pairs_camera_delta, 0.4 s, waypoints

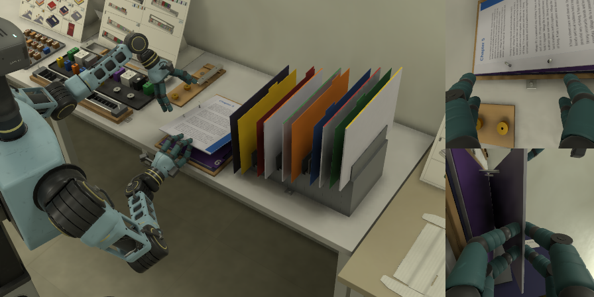R -116 -22 1744, 59 -71 38, -20 -59 -78, 0, tips 19 -6 129, 19 8 132, -19 8 131, -19 -6 129. L -146 -180 1876, 58 69 43, -58 72 -38, 112, tips 19 66 131, 19 -66 131, -19 -66 131, -19 66 131. Base. Camera 1211, -7 -74 -67

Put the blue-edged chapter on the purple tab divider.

R: position x=+0 y=+1 z=+1 rotation rx=-2.3 ry=-1.2 rz=+1.5 thumb thumb_x=+0 thumb_y=+18 thumb_z=-9 index index_x=+0 index_y=-41 index_z=-36 middle middle_x=+0 middle_y=-39 middle_z=-36 ring ring_x=+0 ring_y=+31 ring_z=-20 | L: position x=+0 y=+0 z=+0 rotation rx=+0.1 ry=-0.1 rz=+0.0 | base forward=+0 left=+0 turn_left=+0.0
